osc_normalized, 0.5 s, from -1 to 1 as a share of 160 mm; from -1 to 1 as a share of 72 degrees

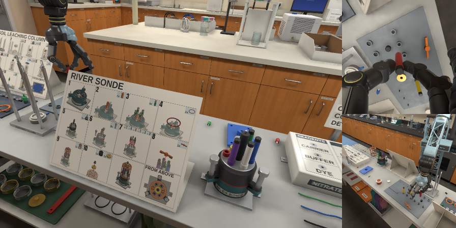R 831 129 175, 0 0 -100, 73 -68 0, 9, tips 0 -17 175, 30 95 176, 0 15 178, -30 95 176. Base. Camera 3 -413 480, 86 6 -51, 11 -99 6

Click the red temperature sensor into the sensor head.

[0.002, -0.151, 0.012, 0.000, 0.000, 0.000, 1.00, 0.000, 0.000, 0.000, 0.000, 0.000, 0.000, 0.000, 0.000, 0.000, 0.000, 0.000, 0.000, 0.000, 0.000, 0.000]
